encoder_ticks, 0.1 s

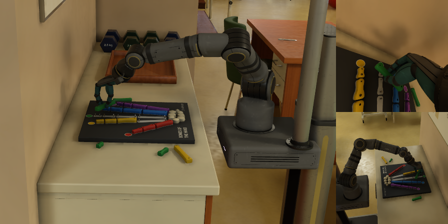R joints -63 47 -72 93 30 36 25, 587 46 62, 6 -3 -100, 85 -53 7, 11, tips 13 28 105, 17 51 105, 4 51 105. Torso joints 512. Base. Camera 466 1688 658, -5 -93 -35, -100 4 4
1335,2587,1232,3106,2389,2456,2334,11,13,28,105,17,51,105,4,51,105,512,0,0,2048

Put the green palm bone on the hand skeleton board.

1246,2644,1141,3140,2369,2543,2488,0,14,38,102,17,44,103,4,48,104,512,0,0,2048
